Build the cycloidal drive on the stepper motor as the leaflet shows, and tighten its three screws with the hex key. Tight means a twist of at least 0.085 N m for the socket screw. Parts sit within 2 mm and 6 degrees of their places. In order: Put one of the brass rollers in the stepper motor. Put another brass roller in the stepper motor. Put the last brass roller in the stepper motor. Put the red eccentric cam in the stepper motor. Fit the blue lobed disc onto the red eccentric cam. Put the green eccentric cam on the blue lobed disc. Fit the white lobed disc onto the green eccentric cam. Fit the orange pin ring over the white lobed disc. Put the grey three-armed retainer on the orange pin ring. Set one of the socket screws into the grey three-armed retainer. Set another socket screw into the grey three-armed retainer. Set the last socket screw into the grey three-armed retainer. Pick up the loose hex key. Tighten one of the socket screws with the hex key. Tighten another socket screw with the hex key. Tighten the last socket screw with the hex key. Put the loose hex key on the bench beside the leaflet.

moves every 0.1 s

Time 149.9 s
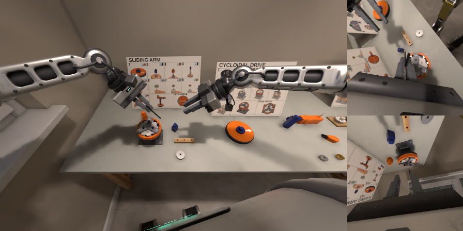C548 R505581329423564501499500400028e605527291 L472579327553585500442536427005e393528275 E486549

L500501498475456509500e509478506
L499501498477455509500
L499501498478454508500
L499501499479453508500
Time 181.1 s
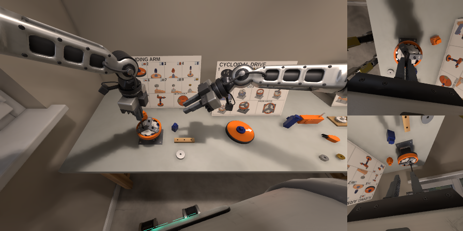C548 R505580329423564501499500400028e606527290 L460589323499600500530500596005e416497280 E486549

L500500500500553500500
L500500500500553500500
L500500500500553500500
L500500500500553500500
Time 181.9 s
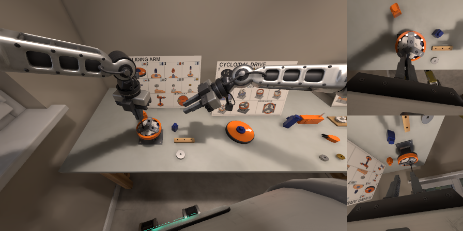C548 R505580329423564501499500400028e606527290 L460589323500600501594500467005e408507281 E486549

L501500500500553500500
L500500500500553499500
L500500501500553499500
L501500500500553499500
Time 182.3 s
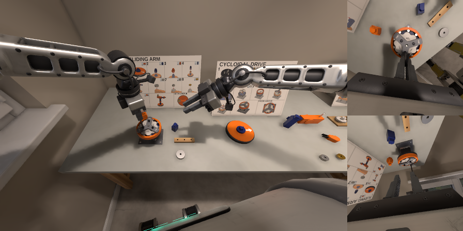C548 R505580329423564501499500400028e606527290 L460588323501600500542500409005e406510281 E486549

L501500500500554500500e499505501
L501500500500554500500
L500500500500553499500
L500500500500553499500
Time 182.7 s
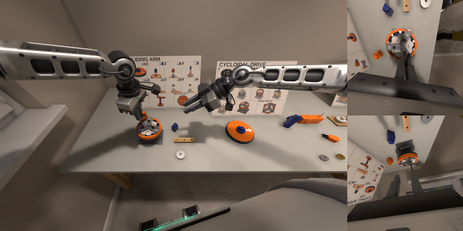C548 R505580329423564501499500400028e605527290 L460589323501600500464500407005e405513281 E486549

L500500500500553500500
L501500500500553500500e501503501
L500500501499553500500
L501500501499553500500
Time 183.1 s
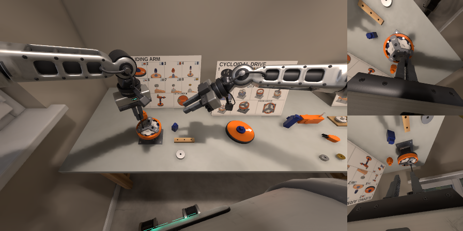C548 R505580329423564501499500400028e605527290 L460588323500600498408499461005e405515281 E486549

L501500500500553500500
L500500500501553499500
L500500500500553499500e499502500
L501500500500550500500
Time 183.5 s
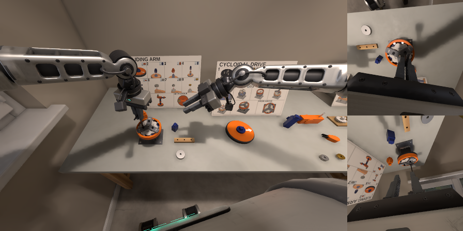C548 R505580329423564501499500400028e606527290 L460589323499600499408500539005e405517281 E486549

L501499500500531500500
L500498500500511500500
L500496500
L500495500500496500500
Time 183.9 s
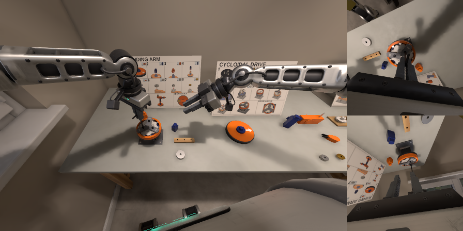C548 R505581329423564501499500400028e605527290 L460588323499600499416500555005e405517281 E486549

L500496500500477500500
L500499500500457500500
L500500500500448500500
L500501500500446500500e500495499
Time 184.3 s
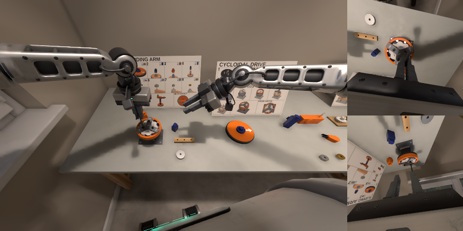C548 R505581329423564501499500400028e605527290 L460587323500600498400500495005e405516281 E486549

L499501500500446500500
L500500500500446500500
L500499500500446500500e500491498
L500500500500446500500
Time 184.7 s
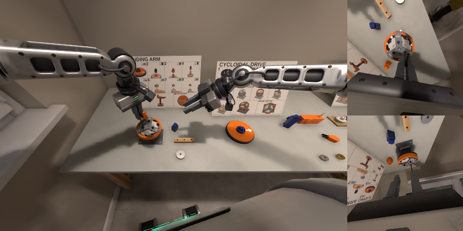C548 R505580329423564501499500400028e605527290 L460587324501600499436500423005e405514281 E486549

L500500500500446500500
L500500499500446500500
L500500500500446500500
L500500500500446500500
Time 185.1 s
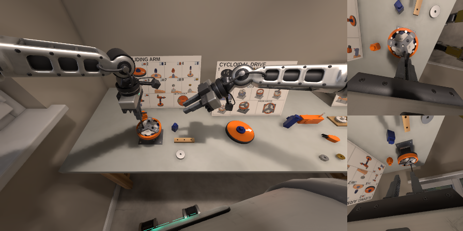C548 R505580329423564501499500400028e605527291 L460587323502600500512499401005e405511281 E486549

L500499500500446500500e503490499
L500499499500446500500
L500500499500446501500
L500501500500446501500
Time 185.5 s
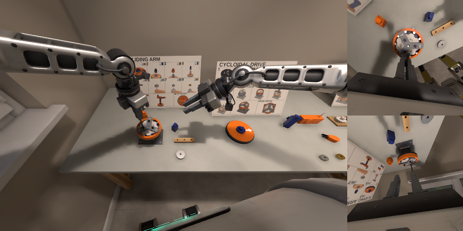C548 R505580329423564501499500400028e605527291 L460587323501600501580500441005e406508280 E486549

L501500500500446500500e506490500
L500499500500446500500
L500500500500446500500
L500500501500446500500
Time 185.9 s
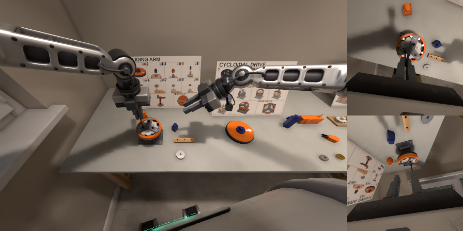C548 R505581329423564501499500400028e605527291 L460588323500600501598500518005e409504280 E486549

L500500500500446500500
L501499500500446500500e510487499
L501500500500446500500
L500500501500446500500
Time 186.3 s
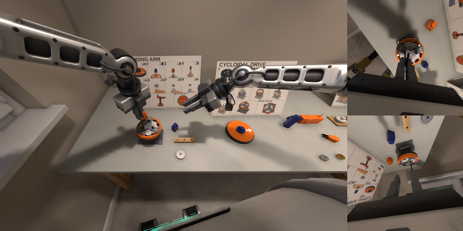C548 R505580329423564501499500400028e605527291 L460587323499600501554500584005e413499280 E486549

L500500500500446500500
L500500500500450500500
L500500500500469500500
hold
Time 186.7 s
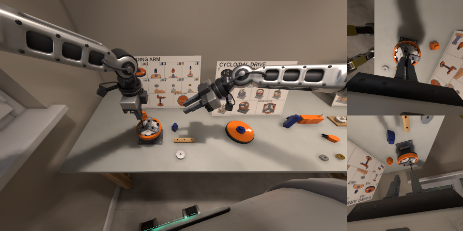C548 R505580329423564501499500400028e605527291 L460587323499600501499499600005e416495280 E486549

hold
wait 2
L499501499
L499502499
L500503500
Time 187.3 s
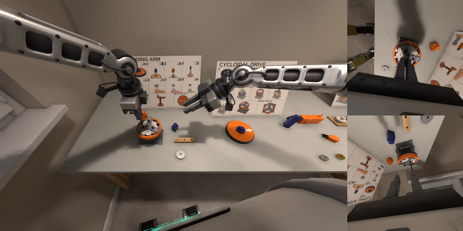C548 R505580329423564501499500400028e605527290 L460588323499600501500499600005e416496280 E486549

L500503500
L500503500500503500500
L500502500500522500500
L501500500500543500500
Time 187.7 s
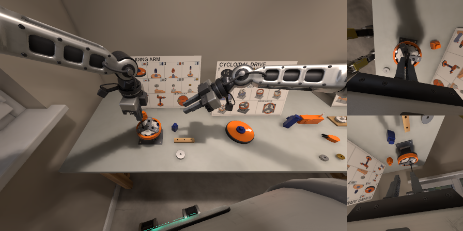C548 R505580329423564501499500400028e605527290 L460589323499600501513500599005e416497280 E486549

L501500500500553500500
L500500500500555500500
L500500500500555499500
L500500500500554499500e492509500
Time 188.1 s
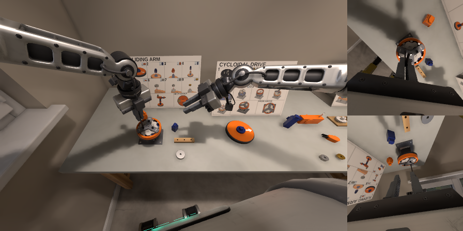C548 R505580329423564501499500400028e605527290 L460589323499600501581500558005e411502280 E486549

L500500500500554500500
L500500500500555500500
L500500500500555500500
L500500500500555499500
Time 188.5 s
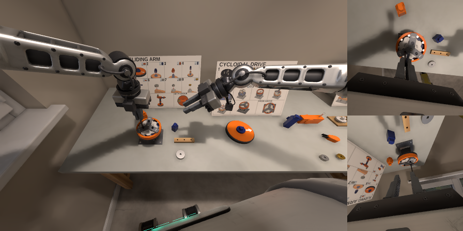C548 R505580329423564501499500400028e605527290 L460589323500600501598500480005e408506280 E486549

L500500500500555500500
L500500500500554500500e497505500
L500500500500554500500
L500500500500555500500
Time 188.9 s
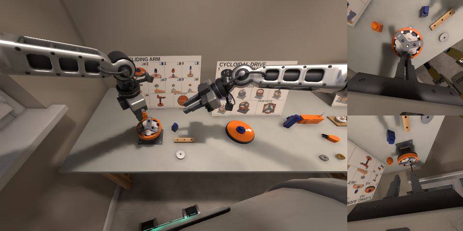C548 R505580329423564501499500400028e605527290 L460589323501600501552500415005e406509281 E486549

L500500500499555500500
L500500500499555499500
L500500500500555499500
L501500500500554500500e500505501
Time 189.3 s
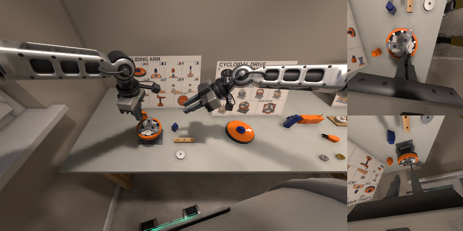C548 R505580329423564501499500400028e606527290 L460589323501600500472500404005e405513281 E486549

L501500500500554500500
L501500500500555500500
L500500500500555500500
L500500500499555500500e501503501
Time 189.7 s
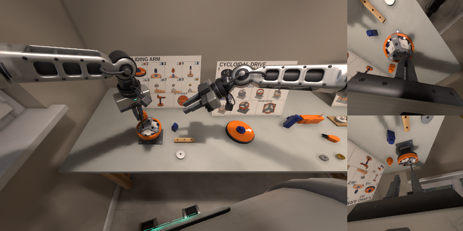C548 R505580329423564501499500400028e606527290 L460589323500600499410500456005e405516281 E486549

L500500500499555500500
L500500500500555500500
L500500500500554500500
L500500500500550500500
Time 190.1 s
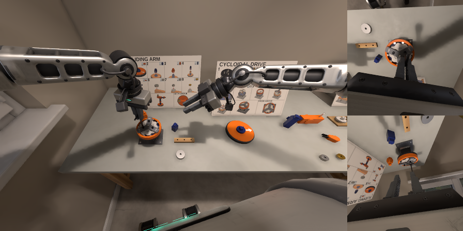C548 R505580329423564501499500400028e605527290 L460589323499600499407500536005e405517281 E486549

L500499500500532500500
L500498500500512500500
L500496500
L500495500500496500500e500493499
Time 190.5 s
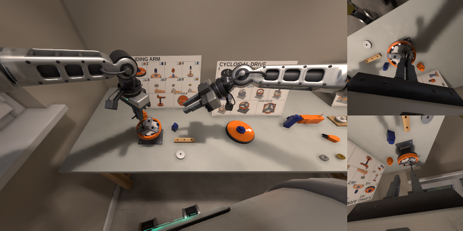C548 R505580329423564501499500400028e605527290 L460588323499600499421500561005e404518281 E486549

L500496500500477500500
L500499500500457500500
L500501500500448500500
L500500500500446500500
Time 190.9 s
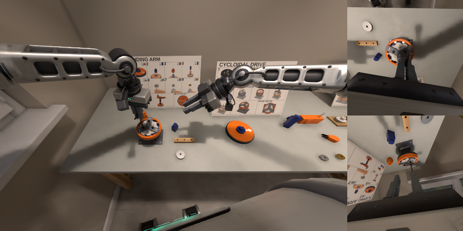C548 R505581329423564501499500400028e605527290 L460588323500600499401500512005e405516281 E486549

L500500500500446500500e502494500
L500500500500446500500
L500500500500446500500
L500500500500446500500
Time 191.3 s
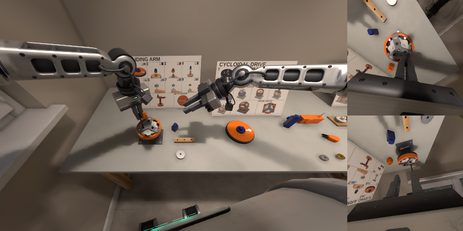C548 R505580329423564501499500400028e605527291 L460588323501600499424500435005e405514281 E486549

L499500500500446500500e501492499
L500500499500446500500
L500499499500446500500
L500500500500446500500
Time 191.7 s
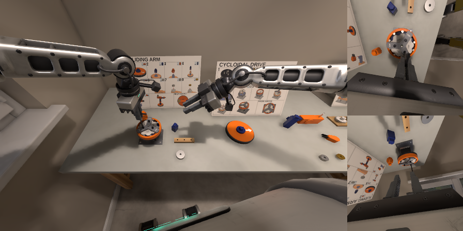C548 R505581329423564501499500400028e605527291 L460588323501600499495499400005e405511281 E486549

L500500500500446500500
L500500499500446500500e504490499
L500500500500446500500
L501499500500446500500
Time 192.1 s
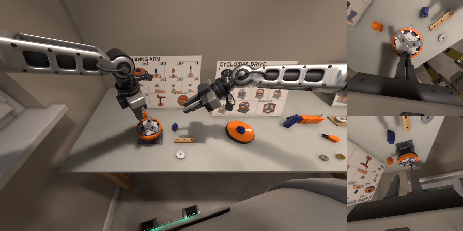C548 R505580329423564501499500400028e605527291 L460587323501600501569499428005e406507280 E486549

L501499500500446500500
L500500500500446501500
L500500500500446501500e508489500
L500500500500446500500
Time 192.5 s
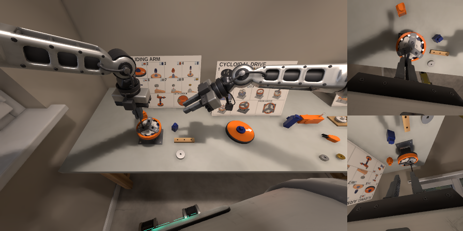C548 R505580329423564501499500400028e605527290 L460587323500600501600500501005e409503280 E486549

L500500500500446500500
L500500500500446500500
L500500500500446500500e511488500
L501500500500446500500
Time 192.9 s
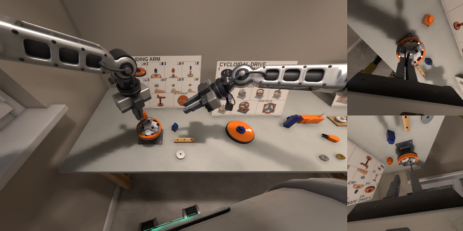C548 R505580329423564501499500400028e606527290 L460588323499600501568500574005e413499280 E486549

L500499500500446500500
L500500500500450500500e502499500
L500500501500469500500
L500500500500489500500
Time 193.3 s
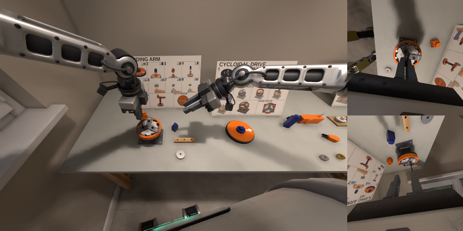C548 R505580329423564501499500400028e606527290 L460587323499600500507500600005e415497280 E486549

hold
hold
L499501500
L499502500
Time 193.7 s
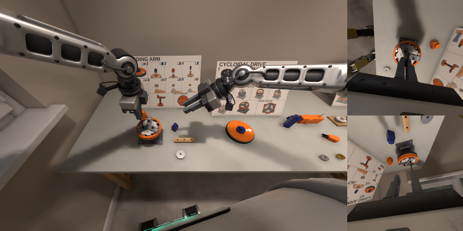C548 R505580329423564501499500400028e605527290 L460587323499600501506499600005e415497280 E486549

L500503500
L500503500
L500503500
L500502500500504500500
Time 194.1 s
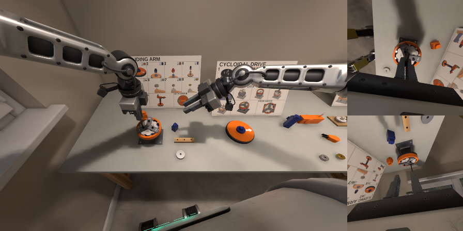C548 R505580329423564501499500400028e605527290 L460589323499600501506500600005e415498280 E486549

L500501500500523500500
L501500500500543500500
L500500500500552500500
L500500500500554499500
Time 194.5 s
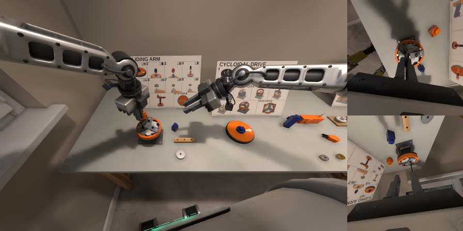C548 R505580329423564501499500400028e606527290 L460589323498600501547500588005e412501281 E486549

L500500500500554499500
L500500500500554500500
L500500500500554500500
L500500500500554500500
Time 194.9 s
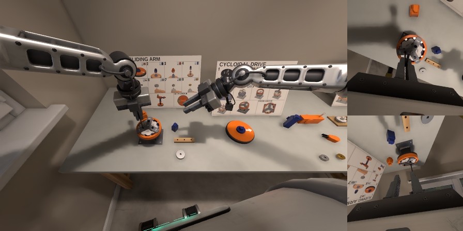C548 R505580329423564501499500400028e605527290 L460589323500600501599500515005e408506281 E486549

L500500500500554500500e495507500
L500500500500554500500
L500501500500554500500
L500501500500555499500
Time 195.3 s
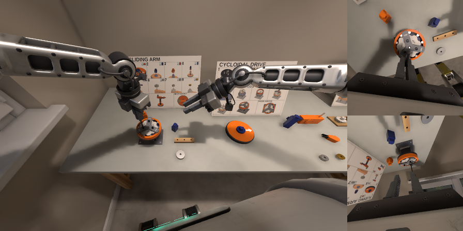C548 R505581329423564501499500400028e605527290 L460589323501600501579500439005e406510281 E486549

L500500500499555499500e497506500
L500500500499554500500
L500500500500554500500
L500500500500554500500
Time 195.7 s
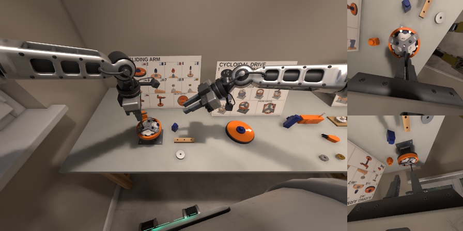C548 R505581329423564501499500400028e605527290 L460589323501600500509500400005e405513281 E486549

L500500500500554500500
L500501500500554500500
L500501500500555500500e499504500
L500500500500555500500
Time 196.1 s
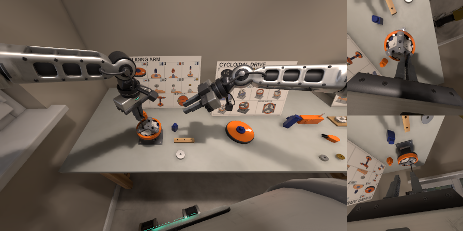C548 R505581329423564501499500400028e605527291 L460589323501600499433500426005e404515281 E486549

L500500500500554500500
L500500500499554500500
L500501500499554500500
L500501500500554500500e500501500
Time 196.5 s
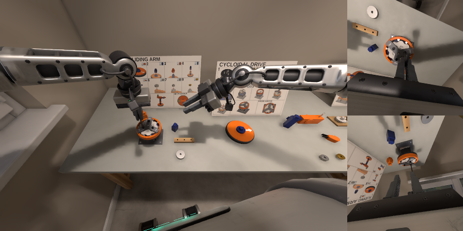C548 R505580329423564501499500400028e605527291 L460589323500600498400500498005e404518281 E486549

L500501500500554500500
L501500500500551500500
L501499500500532500500
L500498500
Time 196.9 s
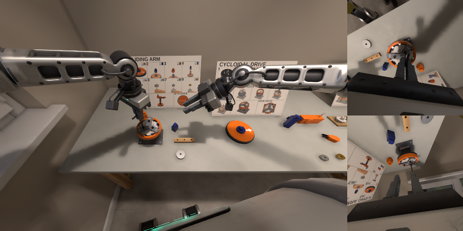C548 R505580329423564501499500400028e605527290 L460589323499600499421500561005e404518281 E486549

L500496500500502500500
L500495500500496500500
L500496500500476500500
L500499500500455500500
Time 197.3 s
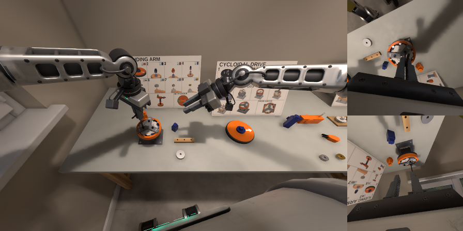C548 R505580329423564501499500400028e605527290 L460588323499600499413500550005e404518281 E486549

L500500500500446500500e500494499
L500500500500444500500
L500500500500444500500
L500500500500444500500
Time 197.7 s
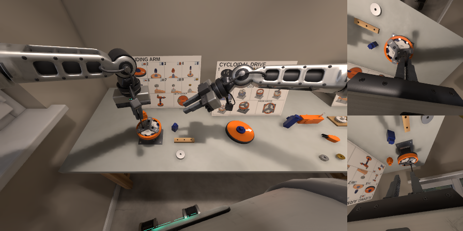C548 R505580329423564501499500400028e605527291 L460588323500600499405500470005e404516281 E486549

L499500500500443500500e502493500
L499500500500443500500
L500500500500444500500
L500500499500444500500
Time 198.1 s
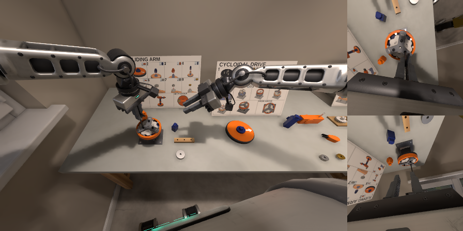C548 R505580329423564501499500400028e605527290 L460588323501600499451500413005e405513281 E486549

L500500499500444500500
L500500500500444500500e502491499
L500500500500443500500
L501499500500443500500
